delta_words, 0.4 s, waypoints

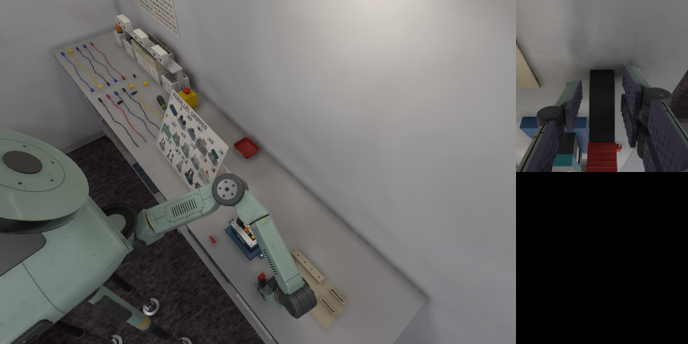R 58 1061 291, -34 86 39, -76 0 -65, 35. Base. Camera 1094, 2 81 59, 100 -3 0

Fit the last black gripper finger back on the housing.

R left 7 up 6 away 9 tipnear 21 tipright 17 B500500500
